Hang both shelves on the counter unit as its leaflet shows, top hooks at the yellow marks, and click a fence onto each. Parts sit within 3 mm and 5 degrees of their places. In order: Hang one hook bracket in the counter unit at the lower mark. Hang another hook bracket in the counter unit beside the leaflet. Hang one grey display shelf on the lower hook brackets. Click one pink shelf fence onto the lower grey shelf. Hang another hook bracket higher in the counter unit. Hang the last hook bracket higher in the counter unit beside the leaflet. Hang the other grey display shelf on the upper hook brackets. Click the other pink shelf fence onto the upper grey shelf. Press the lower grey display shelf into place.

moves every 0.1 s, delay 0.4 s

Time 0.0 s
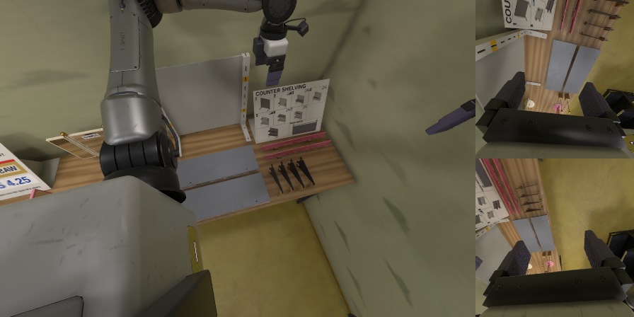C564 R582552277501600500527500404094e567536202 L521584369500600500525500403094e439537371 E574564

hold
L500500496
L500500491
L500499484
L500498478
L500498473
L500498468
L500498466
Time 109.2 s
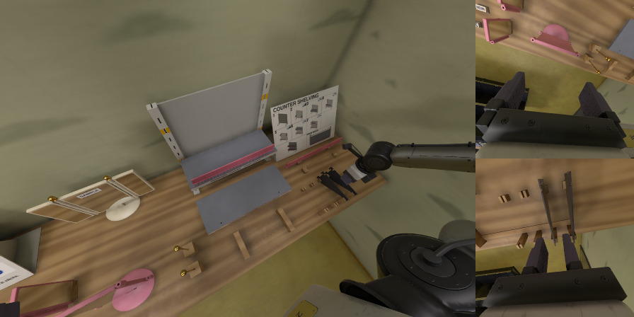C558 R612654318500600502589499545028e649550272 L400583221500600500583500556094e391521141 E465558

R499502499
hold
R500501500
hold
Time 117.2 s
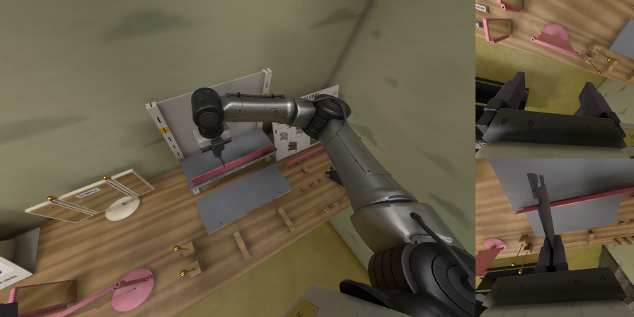C558 R477610324500600500589500546003e557580333 L403584222500600500583500556094e394521142 E465558

R467494501
R475495500
R483497499
R491498500
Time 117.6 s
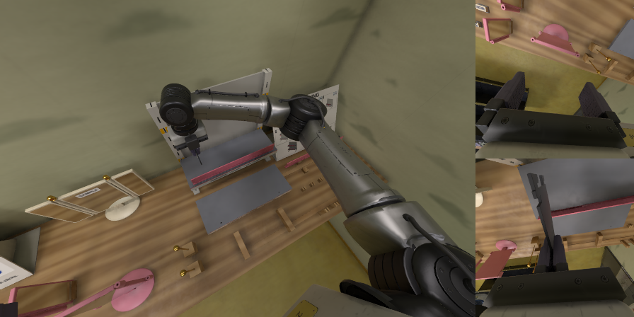C558 R460608325500600500589500546003e541577330 L403584222500600500583500556094e394521142 E465558

L500500500
hold
hold
R500500500
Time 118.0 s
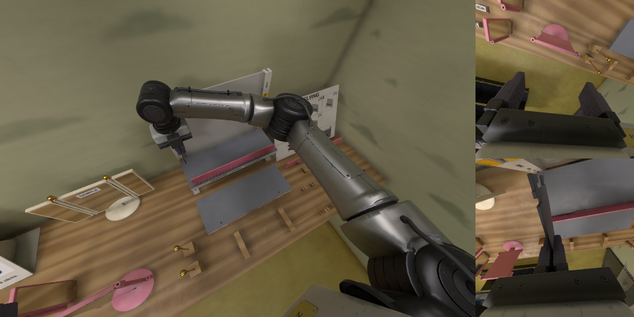C558 R452606324500600500589500546003e533576328 L403584222500600500583500556094e394521142 E465558

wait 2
R498501500
R495503500
R492505500
R490506500
R489506499
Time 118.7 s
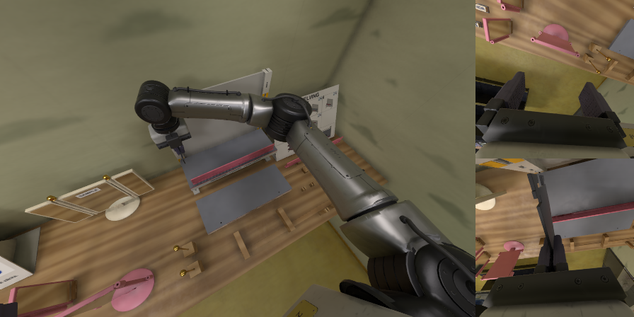C558 R452606324500600500589500546003e532576328 L403584222500600500583500556094e394522142 E465558

R490505499
R492504499
R494503499
hold
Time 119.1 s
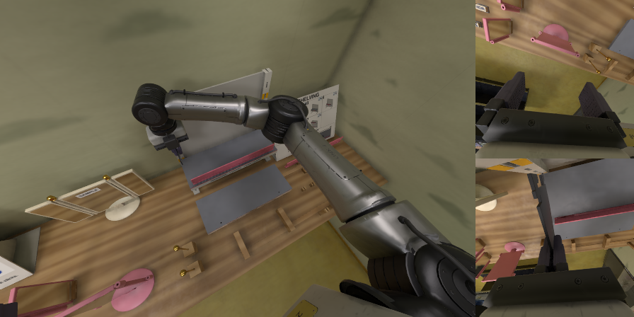C558 R448609324500600500589500546003e529577326 L403584222500600500583500556094e394522142 E465558

hold
hold
hold
hold
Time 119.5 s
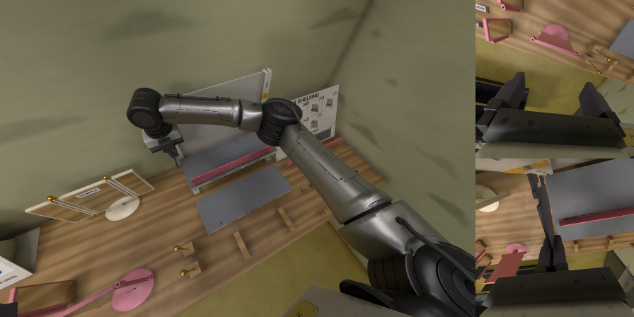C558 R445611324500600500589500546003e526577325 L403584222500600500583500556094e394522142 E465558

R500500501
hold
R499499502
hold
R499499502
R499499502
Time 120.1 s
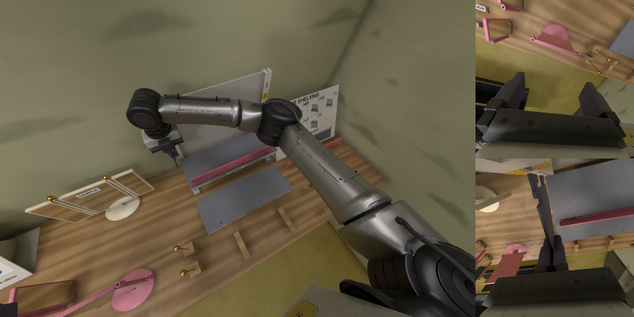C558 R445611324500600500589500546003e527578325 L403584222500600500583500556094e394522142 E465558

R499499502
R499500503
R499500503
R499500502
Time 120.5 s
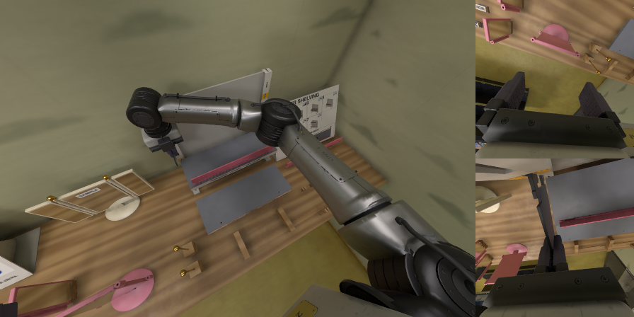C558 R445611325500600500589500546003e526577325 L403584222500600500583500556094e394522142 E465558

R499499502
R499499502
R499500503
R499500503
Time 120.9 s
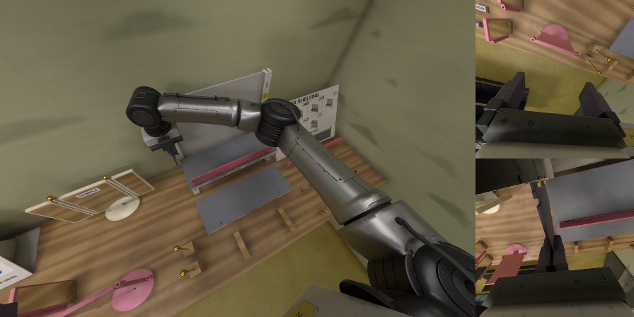C558 R444611326500600500589500546003e526577325 L403584222500600500583500556094e394522142 E465558

R499500502
R499499502
hold
R499499502
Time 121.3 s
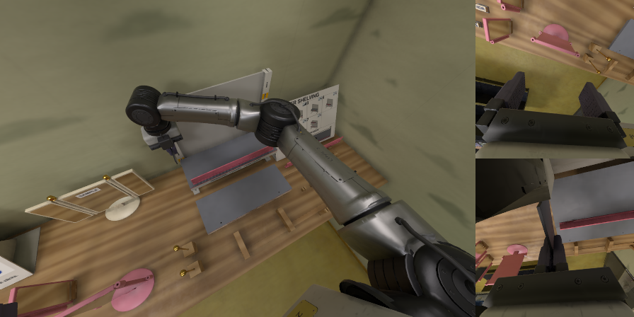C558 R444611327500600500589500546003e525577325 L403584222500600500583500556094e394522142 E465558

hold
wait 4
R500500502
R500501502
R500502501
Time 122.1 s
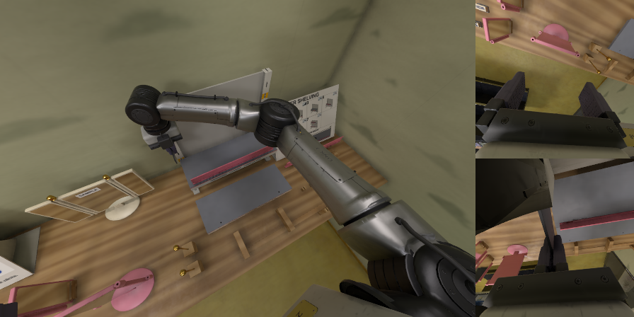C558 R444611327500600500589500546003e525577325 L403584222500600500583500556094e394522142 E465558

R500503501
hold
R500502501
R499502501
R499502501
R499502501
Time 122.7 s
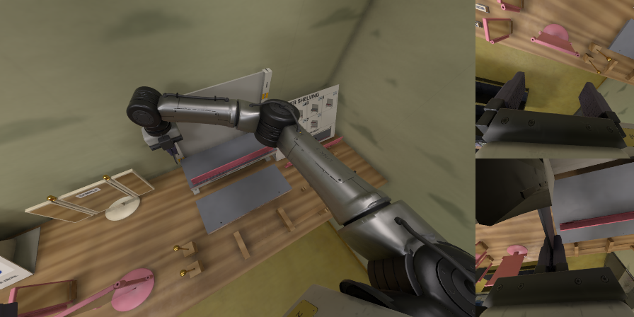C558 R444612327500600500589500546003e525578325 L403584222500600500583500556094e394522142 E465558

R499502501
R500502501
R500502501
R500503501
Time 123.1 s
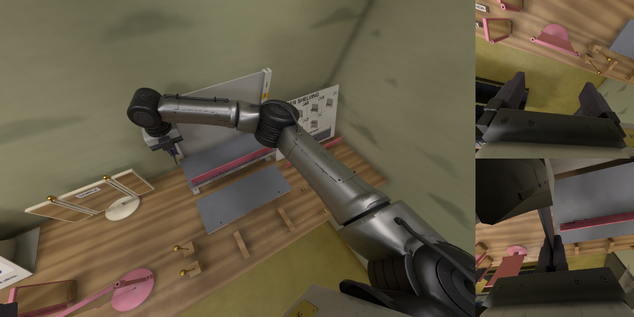C558 R443613327500600501589500546003e525578325 L403584222500600500583500556094e394522142 E465558

hold
R499502501
hold
hold
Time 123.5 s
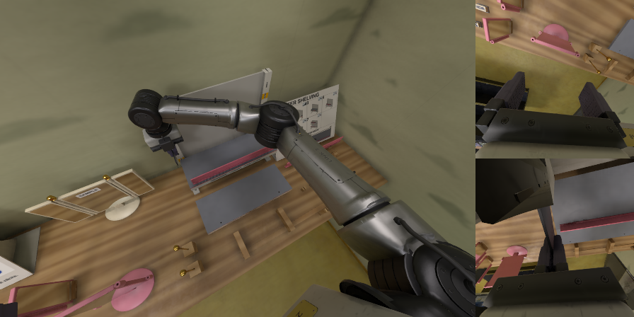C558 R444614327499600501589500546003e525579325 L403584222500600500583500556094e394522142 E465558

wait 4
R500503501
hold
R500504501
hold
hold
R500504501
hold
hold
hold
R501502500
R501501500
R501501499
hold
R501501498
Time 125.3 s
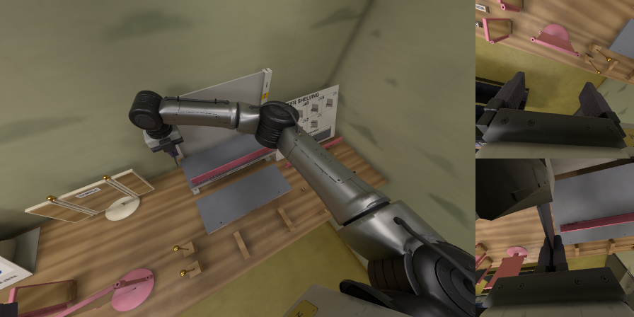C558 R444614327499600501589500545003e526579325 L403584222500600500583500556094e394522142 E465558

hold
hold
hold
hold
hold
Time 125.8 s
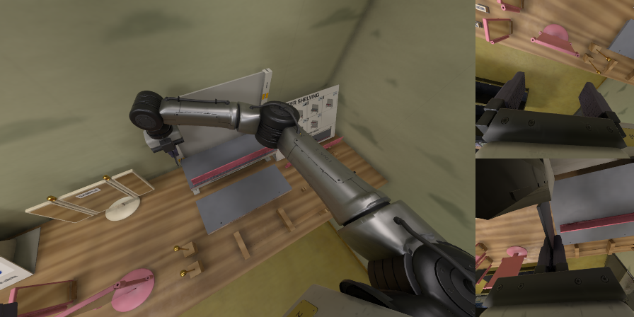C558 R444614327499600501589500546003e526579325 L403584222500600500583500556094e394522142 E465558

hold
R501500498
R501501499499500499526
hold
R500501499
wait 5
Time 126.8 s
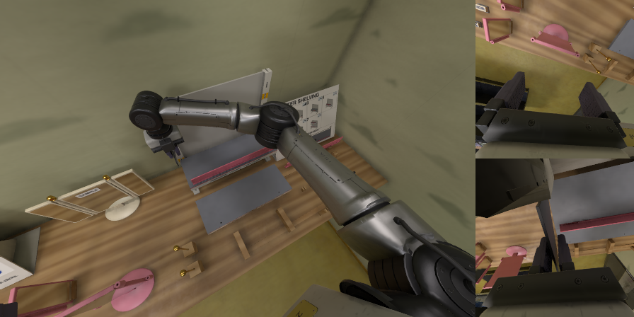C558 R444614327500600500589500546023e525579325 L403584222500600500583500556094e394522142 E465558

R502494498
R504487495
R505479492501500501500
R507475491
R512476491e512483506
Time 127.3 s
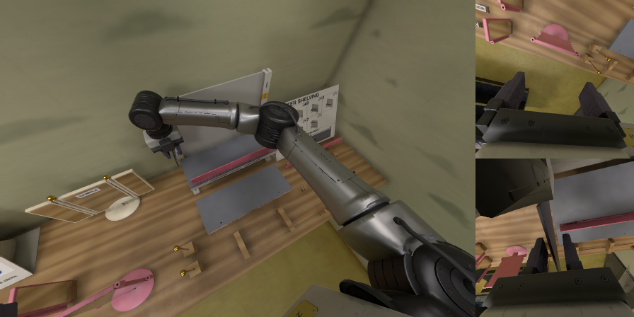C558 R444612326500600500589500546029e526579325 L403584222500600500583500556094e394522142 E465558

R519481493e518477509
R528490496 Le499498500
R534499498
R538504500
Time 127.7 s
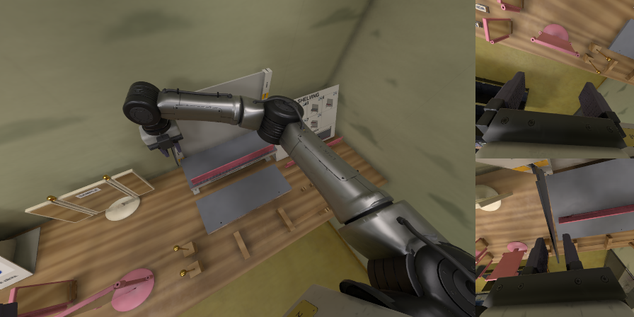C558 R447604322499600501589500546029e529574327 L403584222500600500583500556094e394522142 E465558

R540506502
R540505504
R539506505
R539507504
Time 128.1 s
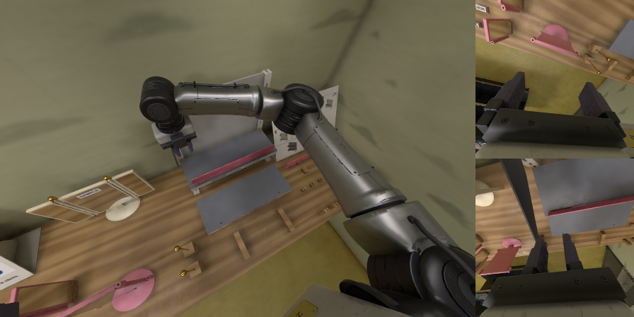C558 R461601320499600502589500546029e540570330 L400583221500600500583500556094e391520141 E465558

R539507503
R540507503
R540506503
R541505502
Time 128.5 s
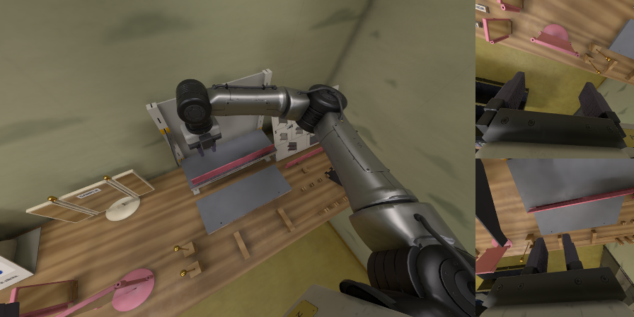C558 R476603322499600501589500546029e557572333 L400583221500600500583500556094e391520141 E465558

R542506502
R541507502
R539506502
R539505502
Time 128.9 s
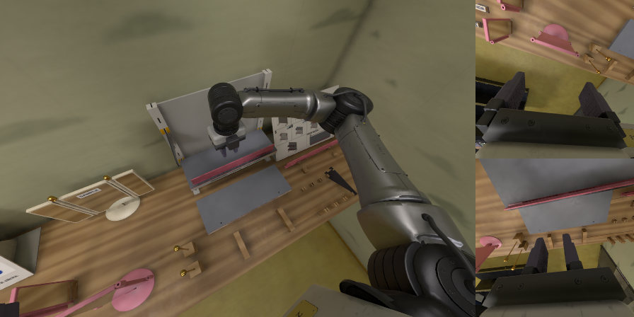C558 R496606323499600501589500546029e574574332 L400583221500600500583500556094e391520141 E465558

R539506503e542496486
R539507503
R539507503
R540507503
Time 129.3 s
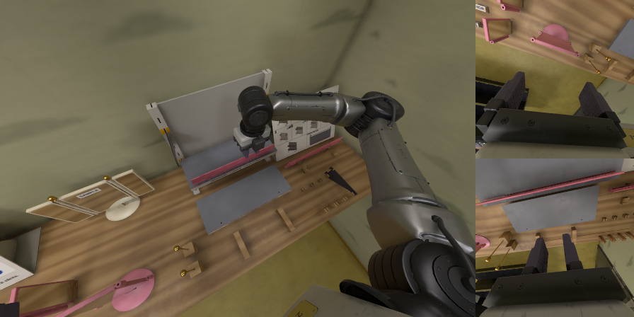C558 R511609324499600501589500546029e593575328 L400583221500600500583500556094e391520141 E465558

R539507503
R538508502
R538509501
R538511500
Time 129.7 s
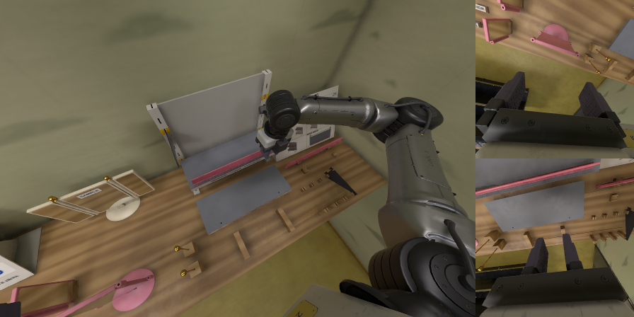C558 R528612325499600501589500546029e610574320 L400583221500600500583500556094e391521141 E465558

R537514500
R536516500
R536518499
R536518498
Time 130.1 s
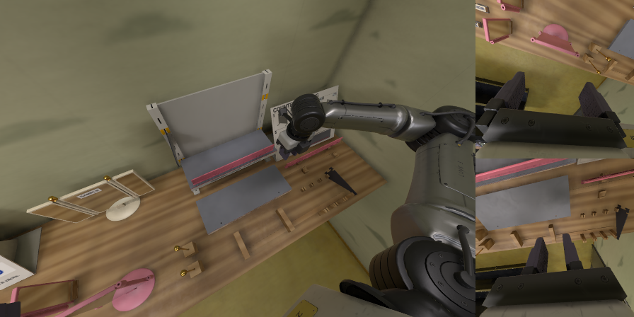C558 R545616326499600501589500546029e626571308 L400583221500600500583500556094e391520141 E465558

R536518498
R536518499
R536518499
R536517499
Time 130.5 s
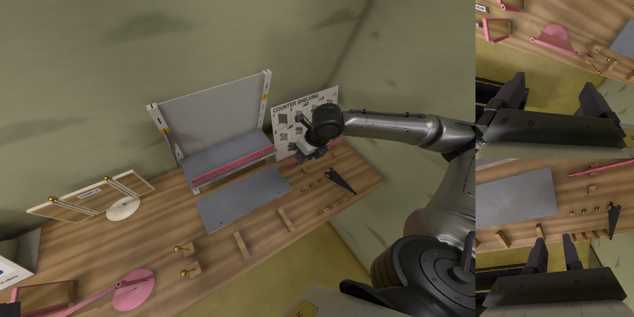C558 R560624325499600501589500546029e637567296 L400583221500600500583500556094e391520141 E465558

R536517498e513491475
R537517497
R536517497
R536517497
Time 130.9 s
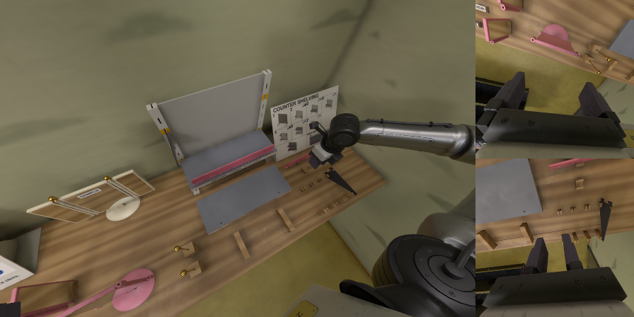C558 R576631325499600501589500546029e645562285 L400583221500600500583500556094e391520141 E465558

R536518497
R536518498
R535518498e505496486
R535518499
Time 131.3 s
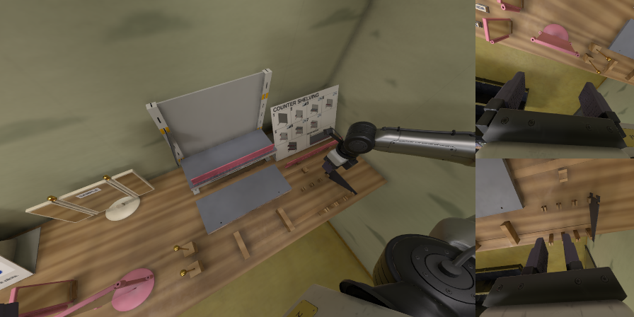C558 R592638323499600501589500546029e649557275 L400583221500600500583500556094e391520141 E465558

R535518499
R535519498
R532520498
R525524499
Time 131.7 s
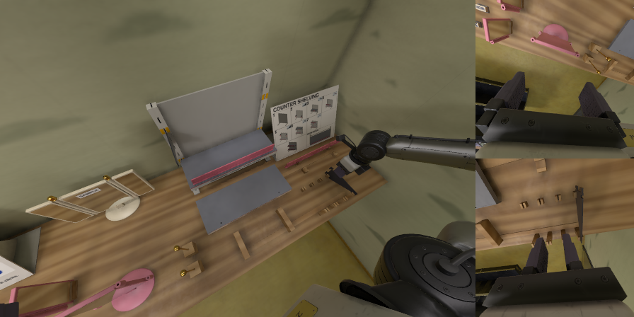C558 R607646323499600501589501546029e651555269 L400583221500600500583500556094e391520141 E465558

R519528500
R512533501
R506535500
R502534500
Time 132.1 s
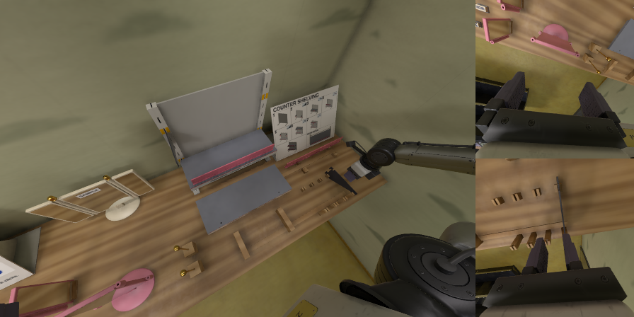C558 R622657322499600501589500546029e651554269 L400583221500600500583500556094e391520141 E465558

R500531500
R499525501
R499517500
R500509500
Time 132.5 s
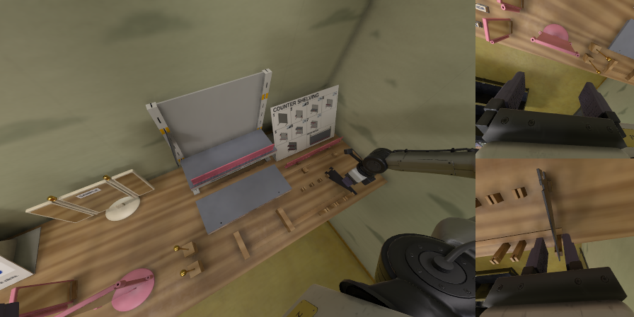C558 R624672322499600501589500545029e648560277 L400583221500600500583500556094e391520141 E465558

hold
hold
hold
hold
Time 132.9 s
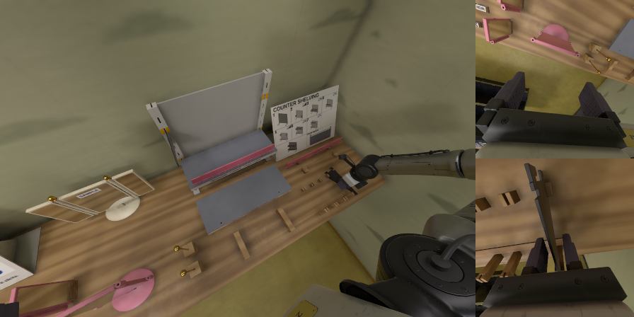C558 R624679322499600501589500546029e646564283 L400583221500600500583500556094e391520141 E465558

R500500500500499500471
hold
hold
hold
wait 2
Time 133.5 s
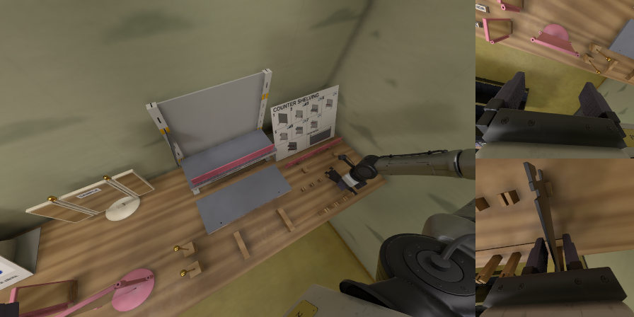C558 R624679322499600501589500546029e646564283 L400583221500600500583500556094e391520141 E465558

hold
hold
hold
hold
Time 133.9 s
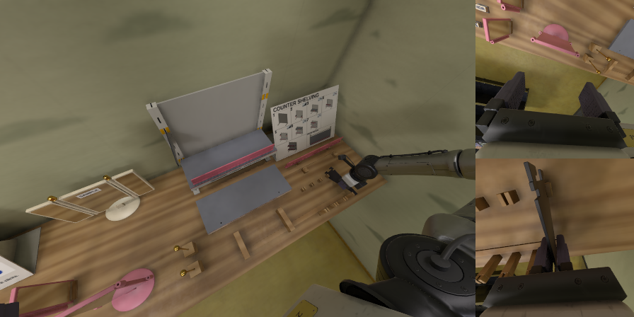C558 R624679322499600501589500546003e646564283 L400583221500600500583500556094e391520141 E465558

R501493500e504498492
R501485500
R501477499
R500471500500501500500
R498466500
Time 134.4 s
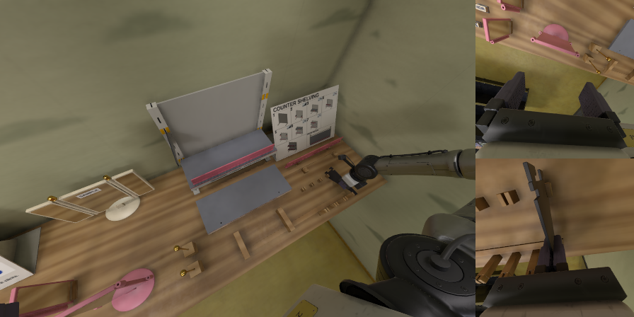C558 R624678322499600501589500546003e646563282 L400583221500600500583500556094e391520141 E465558

R497463500e508487477
R494464502
R489467506
R483469509
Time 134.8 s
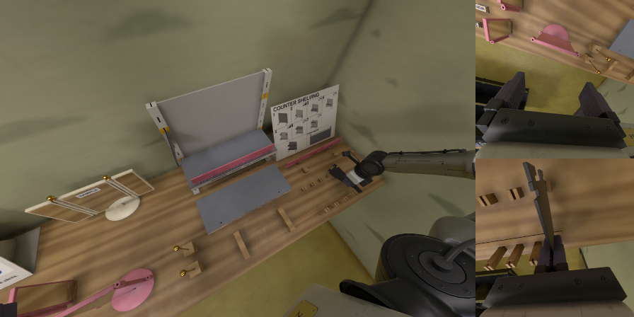C558 R626667323499600501589500546003e652559275 L403584222500600500583500556094e394522142 E465558

R479470511
R476473512
R474475513
R471476514e498507509
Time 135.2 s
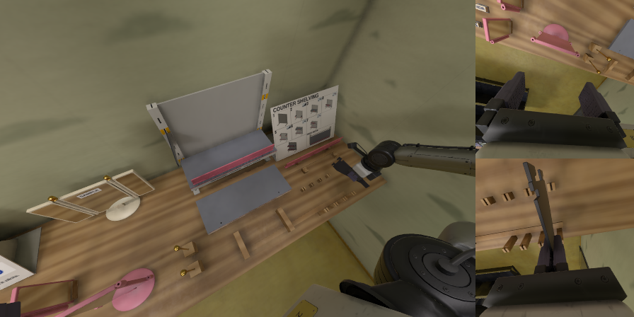C558 R620653323499600501589500546003e651554268 L400583221500600500583500556094e391520141 E465558

R471477513
R471476513
R471475512
R471475512
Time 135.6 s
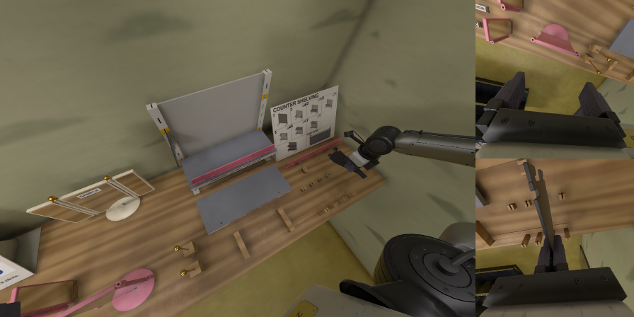C558 R610641329500600501589500545003e650555270 L400583221500600500583500556094e391520141 E465558

R470476512
R470478514
R470479516
R470480517
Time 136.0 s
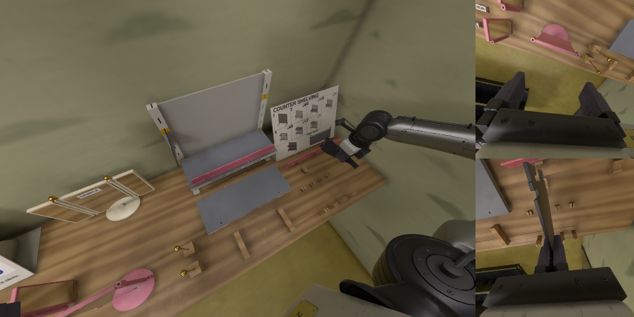C558 R597631334499600501589500545003e648558276 L400583221500600500583500556094e391520141 E465558

R470482518
R470485519
R470487520
R470488521500500500500
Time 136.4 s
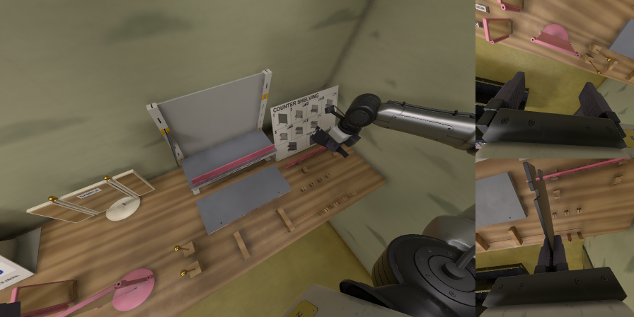C558 R584621340499600501589500545003e643562286 L400583221500600500583500556094e391520141 E465558

R470489522
R470490524
R470490525
R470490524
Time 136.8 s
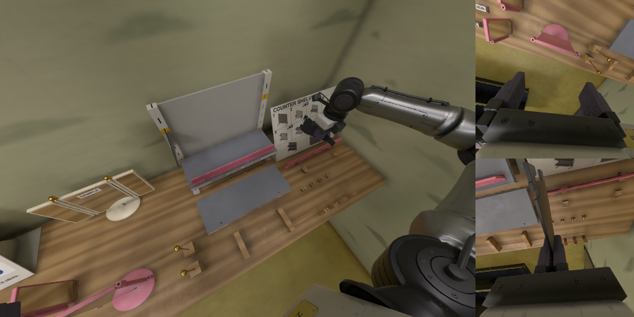C558 R571615348499600501589500545003e635568299 L400583221500600500583500556094e391520141 E465558

R470490522
R471491520
R474491518e474501518
R481493514
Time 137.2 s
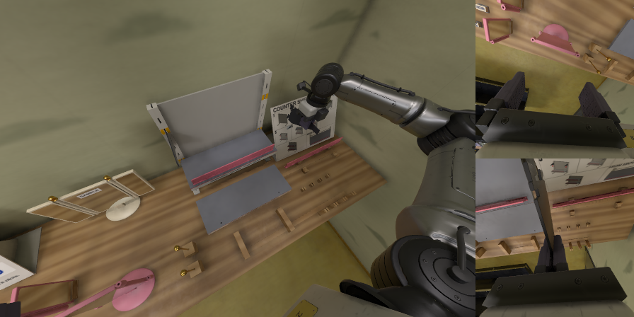C558 R558611359499600500589500545003e623573311 L400583221500600500583500556094e391520141 E465558

R487494510
R493497505
hold
hold
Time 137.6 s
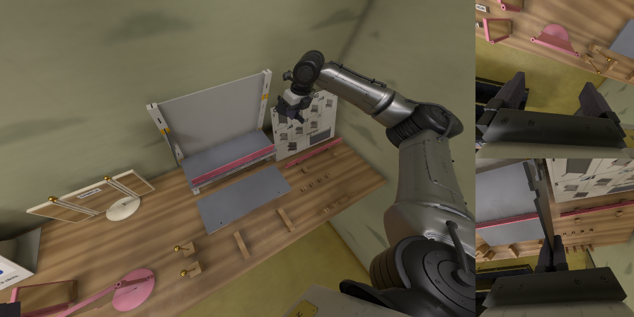C558 R546607367499600500589500545003e611574319 L400583221500600500583500556094e391521141 E465558

hold
hold
R498501501
R496503501
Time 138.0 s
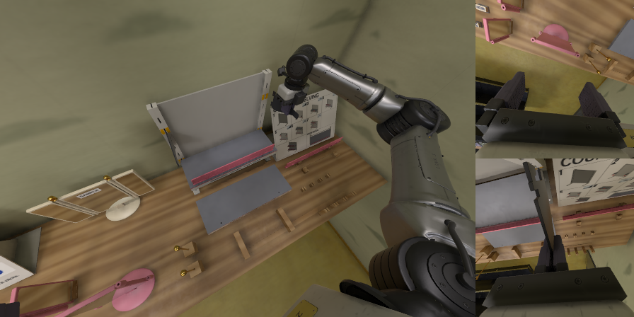C558 R544606369499600501589500545003e609574320 L400583221500600500583500556094e391520141 E465558

R492505501
R489506502
R489507502
R490507502
R492505501
